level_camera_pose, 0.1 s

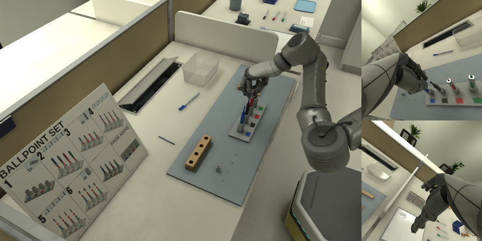R 478 447 1379, 0 100 0, -89 0 46, 104, tips 9 -10 133, 25 112 135, 7 113 135, -11 113 131. L 258 687 869, -5 100 1, 99 5 -9, 3, tips 17 -40 134, 26 -59 136, 7 -60 135, -11 -47 60. Base. Camera 865, 0 69 73, 100 -1 0
R619612595500600500411500546104t500500500i500500500m500500500r500500500 L565672467495600501599505491003t500500500i500500500m500500500r500500500 B500500500

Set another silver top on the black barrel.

L565672467495600501599505491000t498493498i499502499m500504498
